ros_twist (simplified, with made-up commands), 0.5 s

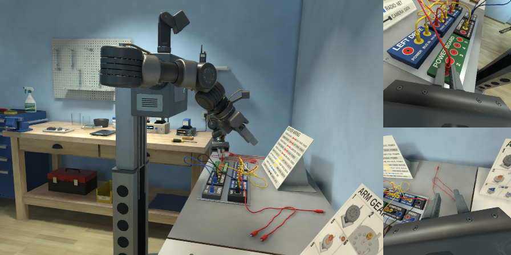R 468 -364 330, 65 30 -70, 42 -91 1, 32. L 319 371 58, 21 -83 -52, -97 -25 0, 11. Base. Camera 445 -1266 513, -19 97 -16, 98 20 3

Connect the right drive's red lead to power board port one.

right_twist: {linear: {x: 0.000, y: 0.000, z: 0.000}, angular: {x: 0.00, y: 0.00, z: 0.00}}
right_gripper: {position: 0.032}
left_twist: {linear: {x: 0.000, y: -0.002, z: -0.003}, angular: {x: 0.00, y: 0.00, z: 0.00}}
left_gripper: {position: 0.000}
cmd_vel: {linear: {x: 0.000, y: 0.000}, angular: {z: 0.000}}
